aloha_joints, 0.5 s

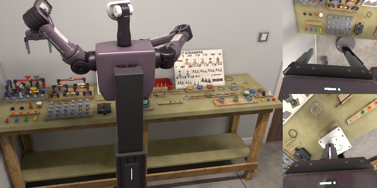R joints 105 38 -117 113 -69 4 13, 423 -147 179, 0 0 -100, -50 -87 0, 6. L joints 17 146 -11 107 -84 55 95, 314 467 496, 0 0 -100, 0 -100 0, 110. Torso joints 859. Base. Camera -1292 133 1064, 86 -14 -49, -16 -99 0
[0.289, 2.555, -0.198, 1.865, -1.458, 0.953, 1.666, 1.00, 1.829, 0.657, -2.044, 1.975, -1.203, 0.061, 0.235, 0.05, 0.859, 0.000, 0.000, 0.000]

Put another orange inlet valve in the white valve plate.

[0.285, 2.555, -0.196, 1.862, -1.458, 0.954, 1.666, 1.00, 1.821, 0.643, -2.079, 1.960, -1.166, 0.049, 0.230, 0.00, 0.858, 0.000, 0.000, 0.000]
